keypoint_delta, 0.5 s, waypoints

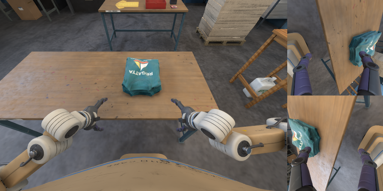R 158 483 231, -16 83 53, 18 55 -82, 126, tips 0 -74 146, 0 73 147. L -197 480 234, 10 84 54, 11 -55 83, 126, tips 0 74 146, 0 -73 146. Base. Head 0 54. Camera 645, 0 81 59, 100 0 0

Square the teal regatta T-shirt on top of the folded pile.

done
